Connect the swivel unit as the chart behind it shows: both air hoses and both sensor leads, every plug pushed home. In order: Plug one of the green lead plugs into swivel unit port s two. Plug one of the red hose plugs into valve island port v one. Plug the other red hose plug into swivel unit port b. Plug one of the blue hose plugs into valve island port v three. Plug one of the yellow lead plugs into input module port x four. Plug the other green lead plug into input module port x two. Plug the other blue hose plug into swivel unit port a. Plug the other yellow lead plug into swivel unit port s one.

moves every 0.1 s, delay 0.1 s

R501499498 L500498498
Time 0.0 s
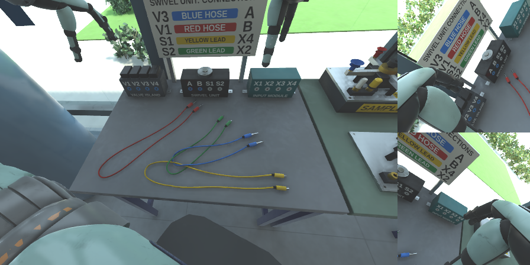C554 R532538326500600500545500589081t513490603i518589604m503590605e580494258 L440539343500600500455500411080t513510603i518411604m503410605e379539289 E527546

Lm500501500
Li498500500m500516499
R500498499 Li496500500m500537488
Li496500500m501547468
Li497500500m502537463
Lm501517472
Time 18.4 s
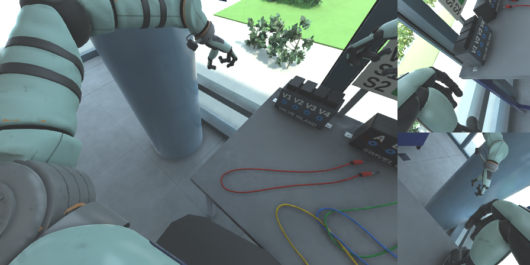C554 R580552322500600500422500563022t514515591i514563592m505537562e616547250 L514582379500600501401500488022t514485591i513436592m506463562e438522330 E527546

R500508500e503503500 L500508499e501514504
R500517500e507508499 L500517500499500500500e499526507
R501523500499500500500e509514499 L500524501e498531509
R501523500e509515500 L500523500e496530508
R500518499e508515501 L500518498e494529507
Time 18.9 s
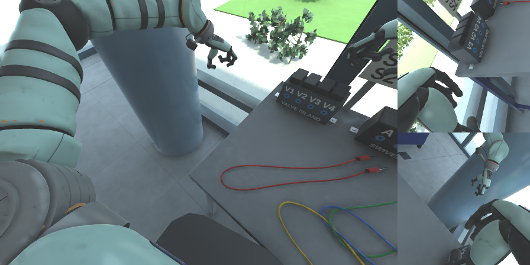C555 R578553320500600499422501563022t514515591i514563592m505537562e617544247 L513583376500600500401500488022t514485591i513436592m506463562e435525330 E527546

R498509497501500500500e507512502 L499509497501500500500e493526506
R498501495e505503500 L498500497e496519503
R499496496 L499495497e499509502
hold
R499500498 L499500498
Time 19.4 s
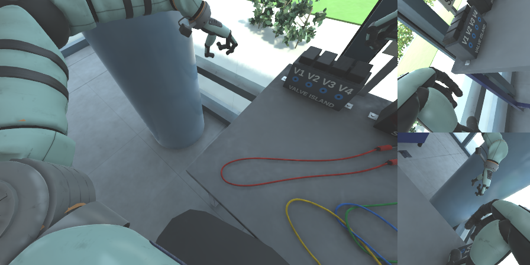C558 R575547314500600500422501562022t514515591i514563592m505537562e617537241 L509577370500600500401500487022t514485591i513436592m506463562e427524325 E527546

hold
E499500
E487499
E462496
E430493
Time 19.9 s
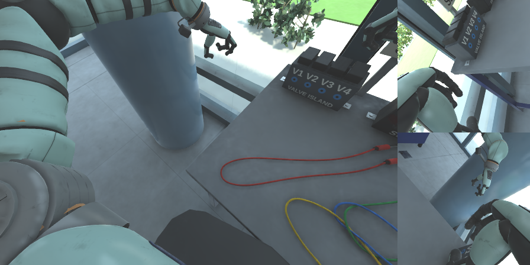C558 R574548315500600499421501561022t514515591i514563592m505537562e617537243 L507578371500600500401500486022t514485591i513436592m506463562e426525325 E526546

E398489
E373487
E357485
E352485
E359485
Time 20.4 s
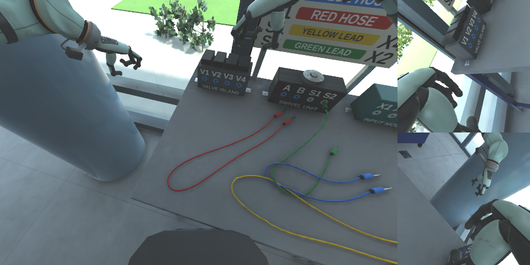C556 R521548340501600500401501512022t514515591i514563592m505537562e595538300 L435578354500600500422500437022t514485591i513436592m506463562e389525273 E495543

E376487
E402490
E436493
hold
hold
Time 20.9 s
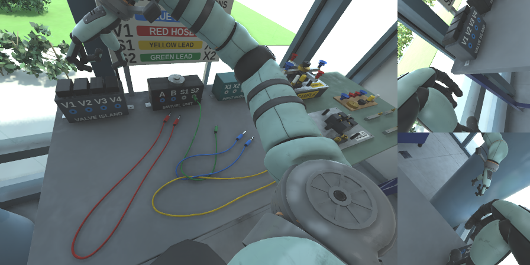C548 R453550330501600500412501452022t514515591i514563592m505537562e537540341 L376581291500600500474500404022t514485591i513436592m506463562e385527199 E458539

hold
hold
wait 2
R502499500
R504504503500503501500
R508511508501506501500
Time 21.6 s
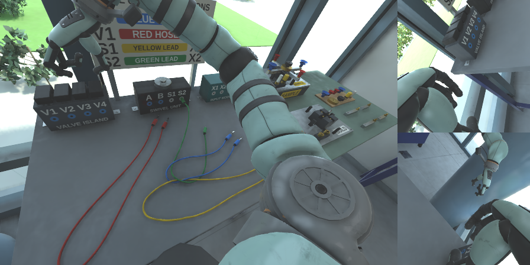C547 R449551328501600500415501448022t514515591i514563592m505537562e532540343 L373581285500600500478500402022t514485591i513436592m506463562e387527193 E456539

R515521516501512501500
R521530522502517501500
R525538528502521501500
R528543532502524501500
R529545533503524500500
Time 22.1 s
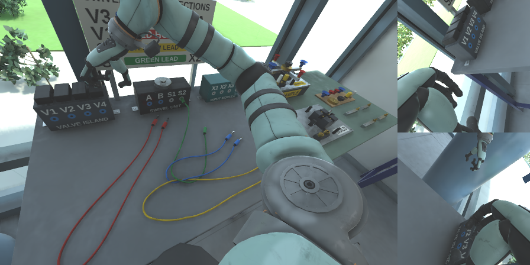C547 R457565338499600503404500472022t514515591i514563592m505537562e547548344 L373581285500600500478500402022t514485591i513436592m506463562e387527193 E456539

R528545532503524500500
R527544530503521500500
R525542527503517500500
R520536522502512500500
R515530517501507499500
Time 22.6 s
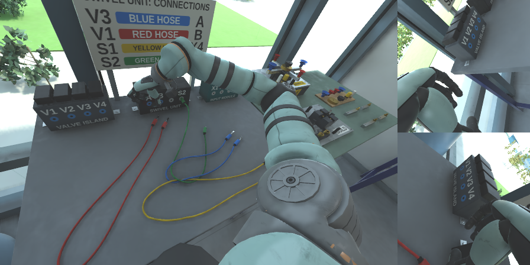C547 R472590356500600508401499513022t514515591i514563592m505537562e567557340 L373581285500600500478500402022t514485591i513436592m506463562e387528193 E456539

R510521511
R506512506
R503504502
hold
hold
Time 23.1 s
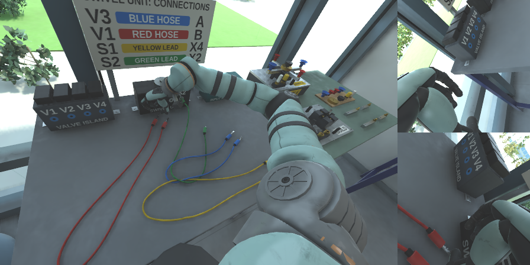C547 R477601362501600508402500519022t514515591i514563592m505537562e571561339 L373581285500600500478500402022t514485591i513436592m506463562e387528193 E456539

hold
hold
R500498499
hold
R500498498
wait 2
R499506496500502497500t500503500i500497500
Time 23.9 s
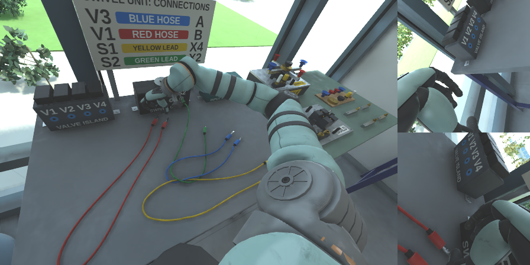C547 R477601362502600508402500519022t514515591i514563592m505537562e571561339 L373581285500600500478500402022t514485591i513436592m506463562e387528194 E456539

R498514492500503494500t501506500i501495500
R497520491500503494500i501495500
R497523492500503494500i501495500
R499519494500502496500i500495500
R500512497500501498500i500495500
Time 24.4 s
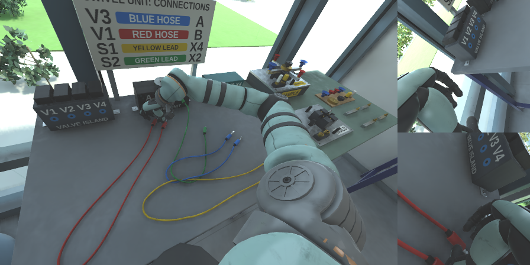C547 R476611358512599508403510524014t514521591i515557592m505537562e567564340 L373581285500600500478500402022t514485591i513436592m506463562e387528194 E456539

R500505498t500502500i500495500
Rt500503500i501495500
R501500499t501504499i501495500
Rt501504499i501495500
Rt500504500i500495500
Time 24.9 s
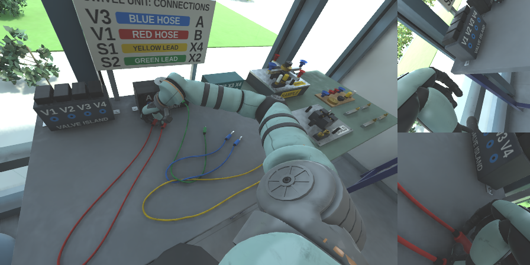C547 R475613358513599507404511525007t514524591i515550592m505537562e565566340 L373581285500600500478500402022t514485591i513436592m506463562e387528194 E456539

Rt500504500i500495500
Rt501504498i501495497
R501499500t502514492i503487490m500500498
R501495500t503522485i505480482m500500497
R501489499t503525484i505478481
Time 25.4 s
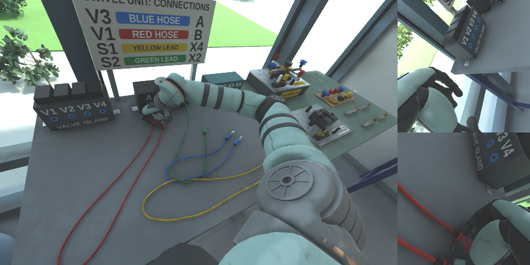C547 R476613358513599507404511525003t515526590i516547591m505537561e565566339 L373581285500600500478500402022t514485591i513436592m506463562e387528194 E456539

R501480499t504526483i506477480m500500497 L501498499
R500473498i506476480m500500497
R495470495500498501500i506476479
R489471490500496501500m500500497
R480476482500493501500e480492505
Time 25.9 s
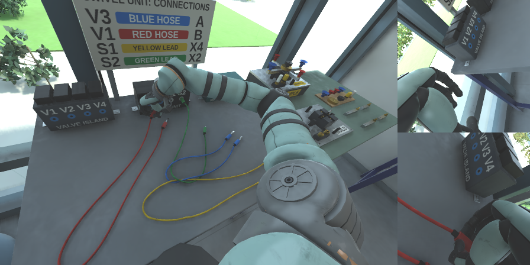C547 R474601357512599508403510523002t515528590i515547592m505537557e565561341 L373581285500600500478500402022t514485591i513436592m506463562e387528194 E456539

R470483474501489501500
R461489467501486502500t503525482m500500498
R456494463500484503500
R455495462500483503500
R455495462500483503500m500501498
